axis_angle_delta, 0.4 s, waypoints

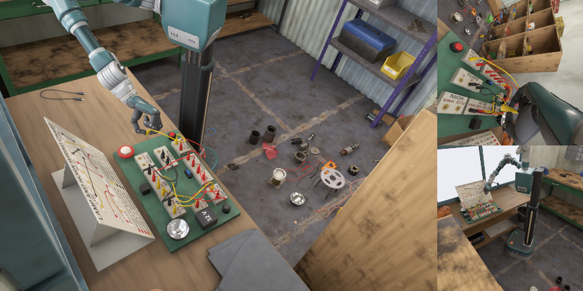R 494 113 979, 52 35 -78, -57 82 -1, 1, tips 18 34 106, 19 56 108, 7 45 63, -10 43 56, -22 42 51. Base. Camera 1112 546 1791, -64 -19 -74, -43 89 14

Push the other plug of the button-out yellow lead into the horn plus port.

position: 1.7 -0.2 -3.0; rotation: 0.60 -0.65 -0.47 15.7; gripper: 0.0; thumb: 0.1 0.8 -0.3; index: 0.2 -0.8 -0.4; middle: 0.0 0.0 0.0; ring: 0.0 0.0 0.0; little: 0.0 0.0 -0.1
base: 0.0 0.0 0.0
